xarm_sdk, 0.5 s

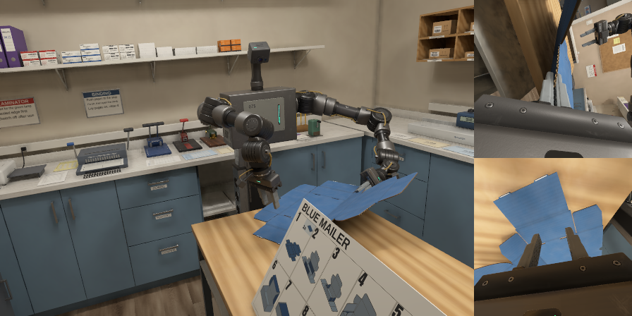R 654 -203 107, -11 24 -96, -91 -41 0, 44. L 573 229 32, 28 -94 -21, -48 -32 82, 2. Base. Camera 1621 -594 594, -92 27 -29, 30 95 -8
right.set_servo_cartesian([654.3, -202.5, 107.2, -179.9, 15.3, -66.0])
right.set_gripper_position(338)
left.set_servo_cartesian([573.4, 229.0, 31.7, 104.4, -32.5, 8.6])
left.set_gripper_position(16)
base.move(0.0, 0.0, 0.0)

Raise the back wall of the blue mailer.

right.set_servo_cartesian([654.1, -202.7, 107.4, -179.9, 15.3, -66.0])
left.set_servo_cartesian([566.3, 222.6, 46.6, 118.6, -29.2, 10.6])
left.set_gripper_position(0)
